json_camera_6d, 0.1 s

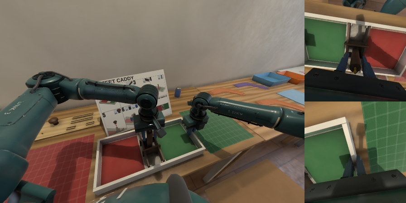R 204 164 540, 0 79 61, 95 -20 25, 10. L -12 150 439, 1 79 61, -97 15 -18, 38. Base. Camera 495, 0 -79 -61
{"right": {"position": [0.204, 0.164, 0.540], "rotation": [-0.321, -0.577, 0.751, 0.947, -0.196, 0.254], "gripper": 0.010}, "left": {"position": [-0.012, 0.150, 0.439], "rotation": [0.234, 0.594, -0.770, -0.972, 0.147, -0.181], "gripper": 0.038}, "base": [0.000, 0.000, 0.000]}

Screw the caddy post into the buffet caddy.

{"right": {"position": [0.204, 0.164, 0.540], "rotation": [-0.321, -0.577, 0.751, 0.947, -0.197, 0.253], "gripper": 0.000}, "left": {"position": [-0.012, 0.151, 0.439], "rotation": [0.650, 0.464, -0.602, -0.760, 0.401, -0.511], "gripper": 0.038}, "base": [0.000, 0.000, 0.000]}
